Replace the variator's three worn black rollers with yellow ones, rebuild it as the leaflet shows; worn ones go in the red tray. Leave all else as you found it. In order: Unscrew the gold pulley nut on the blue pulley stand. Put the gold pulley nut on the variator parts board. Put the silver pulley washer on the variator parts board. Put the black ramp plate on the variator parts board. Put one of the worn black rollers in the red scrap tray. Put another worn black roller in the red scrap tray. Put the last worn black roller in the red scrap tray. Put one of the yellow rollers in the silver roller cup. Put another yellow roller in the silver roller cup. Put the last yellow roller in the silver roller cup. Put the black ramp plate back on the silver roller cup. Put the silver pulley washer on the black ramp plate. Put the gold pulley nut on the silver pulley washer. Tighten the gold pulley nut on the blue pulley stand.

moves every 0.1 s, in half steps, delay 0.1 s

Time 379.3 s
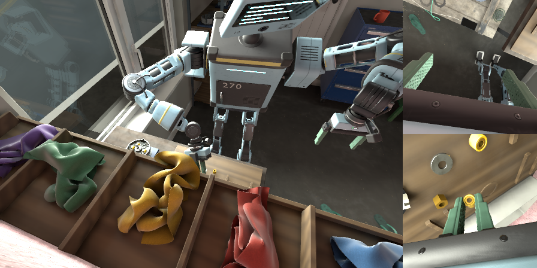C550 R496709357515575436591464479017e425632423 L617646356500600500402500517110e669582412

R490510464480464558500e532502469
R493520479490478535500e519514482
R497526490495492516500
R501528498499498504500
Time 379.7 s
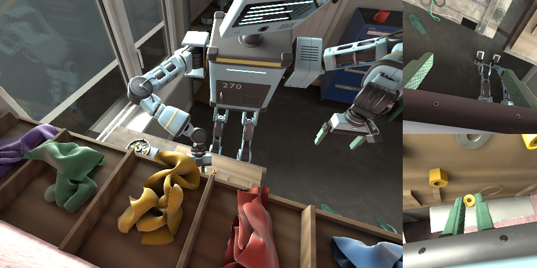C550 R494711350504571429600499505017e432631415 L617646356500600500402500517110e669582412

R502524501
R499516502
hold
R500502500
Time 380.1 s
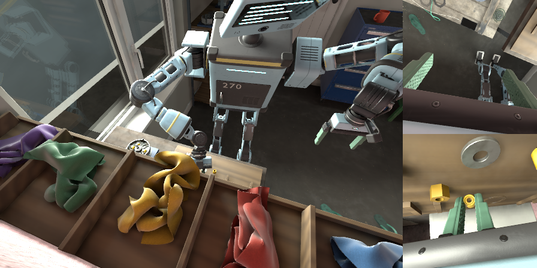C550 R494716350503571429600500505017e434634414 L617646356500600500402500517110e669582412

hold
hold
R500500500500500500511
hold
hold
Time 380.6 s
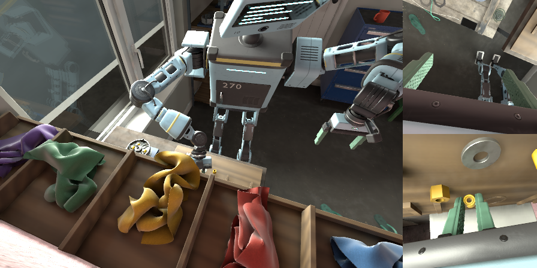C550 R494716350503571429600500505025e434634414 L617646356500600500402500517110e669582412

hold
R500486500501502498500
R500460500
R500454500510514487500
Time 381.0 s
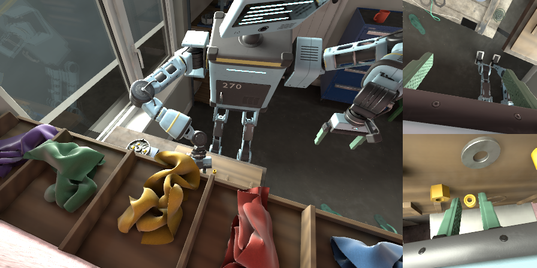C550 R494715350503571430600500504028e434634414 L617646356500600500402500517110e669582412

R500476500524532473500
R501496498536552460500
R500500497544570453500e514490488
R501500498548580454500
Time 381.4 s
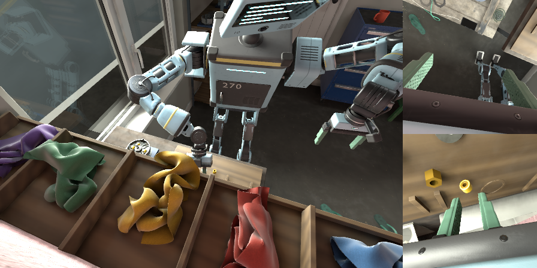C550 R494709350502581441596483480028e433629414 L617646356500600500402500517110e669582412

R501498498549586460500
R502502501550588468500
R502500501548590477500
R503500502544584486500
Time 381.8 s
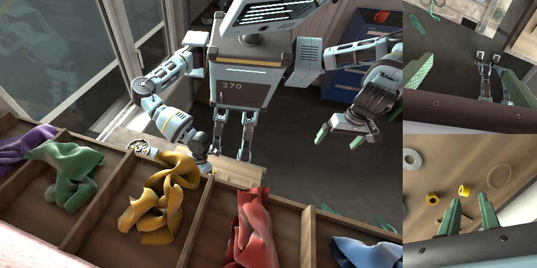C550 R494709349501596473556477420028e438630410 L617646356500600500402500517110e669582412

R502500501536570493500e540504475
R502500501524546498500
R500498500510520500500
hold
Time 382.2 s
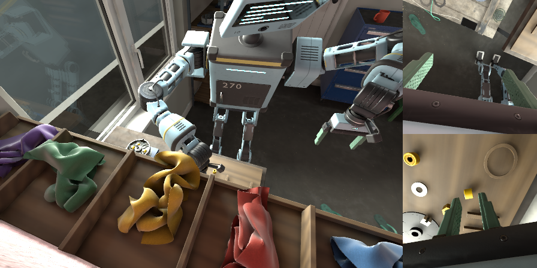C550 R494709349500600499507499400028e446631405 L617646356500600500402500517110e669582412

hold
hold
R500514500500504500500
R498528499500506500500
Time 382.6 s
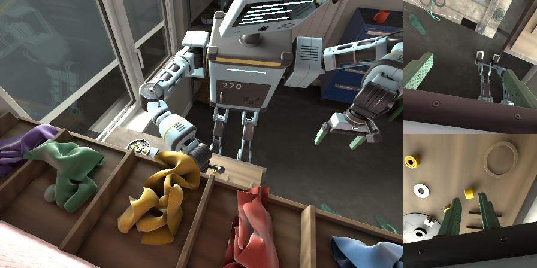C550 R494709350500600500505500400028e446631405 L617646356500600500402500517110e669582412

R497534500500508500500
R497528500500508500500
R499518502
R500506500
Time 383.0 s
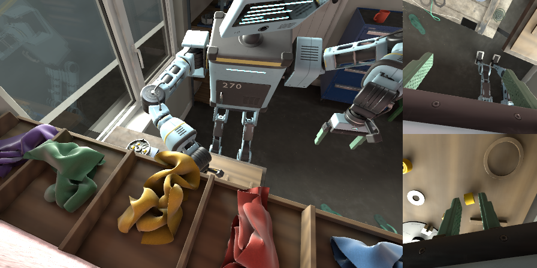C550 R494715350500600500499500400028e447635405 L617646356500600500402500517110e669582412

hold
hold
R500500500500500500482
hold
hold
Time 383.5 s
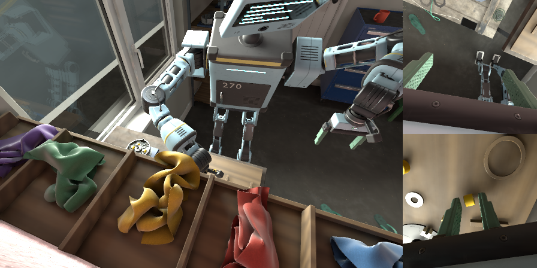C550 R494716350500600500499500400021e447635405 L617646356500600500402500517110e669582412

hold
R500484500
R500458500
R500428500
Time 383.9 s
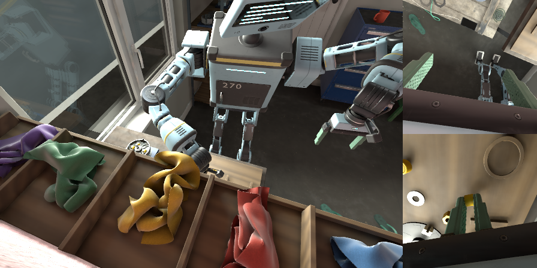C550 R494713350500600500499500400013e447634405 L617646356500600500402500517110e669582412

R500404500
R502396501
R499400502
R489424507500498500500
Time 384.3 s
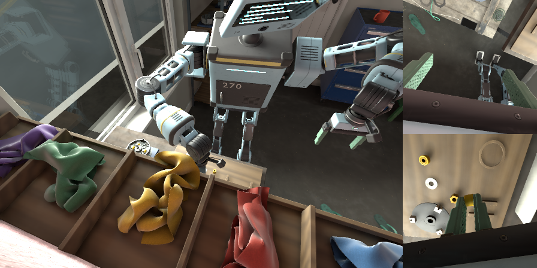C550 R494693350500600500499500400013e444625406 L617646356500600500402500517110e669582412

R478456516500494500500e477472517
R454484530500486500500e459482529
R429496546500478500500
R413500557501476498500
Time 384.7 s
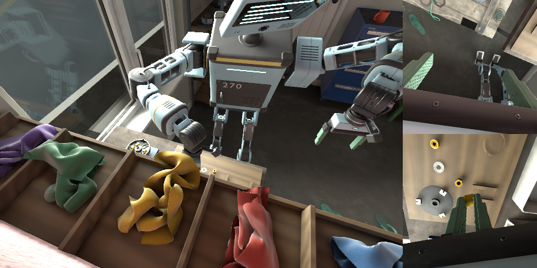C550 R487684355500600500506500400013e439618410 L617646356500600500402500517110e669582412

R408500563503474500500
R408498563502472501500
R409500561502472501500
R408500560502474501500
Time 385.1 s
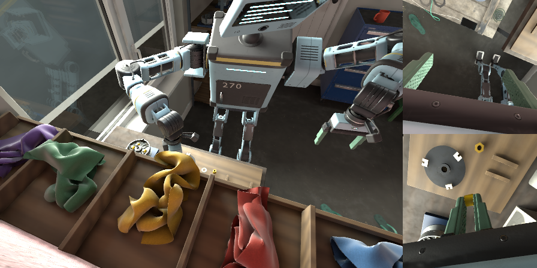C550 R467684368500600500526500404013e422619426 L617646356500600500402500517110e669582412

R407500562500474500500
R407500562500472500500e454504591
R408500563502472501500e463500590
R408500563502474501500
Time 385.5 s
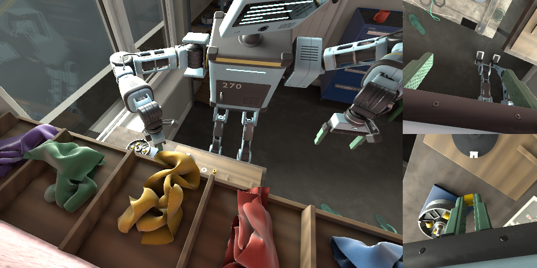C550 R447684382501600500546500411013e411620446 L616646356500600500402500517110e669582412

R408498563500474500500
R413504559502474501500
R428502548502478501500
R450518532502486501500
